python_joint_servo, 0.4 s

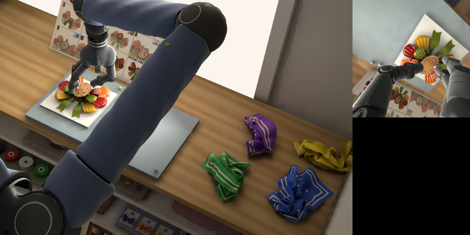R joints 122 15 -116 108 -64 24 61, 695 34 94, 0 0 -100, -50 87 0, 43, tips 0 16 158, 15 89 178, -15 75 178. Torso joints 556. Camera -436 -730 1416, 63 27 -73, 47 -88 8
arm.servo_j([2.133, 0.262, -2.033, 1.879, -1.123, 0.420, 1.062])
arm.gripper.move(0.043)
arm.move_thumb(0.000, 0.016, 0.158)
arm.move_index(0.015, 0.089, 0.178)
arm.move_middle(-0.015, 0.075, 0.178)
torso.move(0.556)

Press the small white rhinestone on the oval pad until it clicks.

arm.servo_j([2.129, 0.263, -2.034, 1.880, -1.123, 0.417, 1.062])
arm.move_middle(-0.015, 0.074, 0.178)
